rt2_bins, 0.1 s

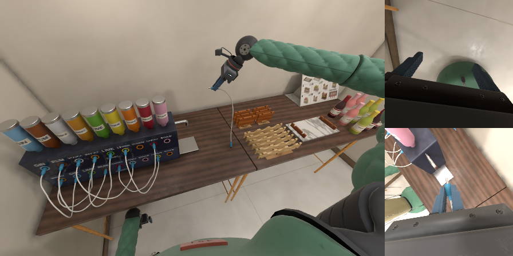R 725 -314 1221, 21 46 -87, 91 -41 0, 12. L 439 243 429, 0 0 -100, 0 -100 0, 110. Base. Camera 136 -27 1605, 66 -19 -72, -28 -96 0

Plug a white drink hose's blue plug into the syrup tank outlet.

0 125 138 120 128 128 134 255 128 128 128 128 128 128 0 128 128 128
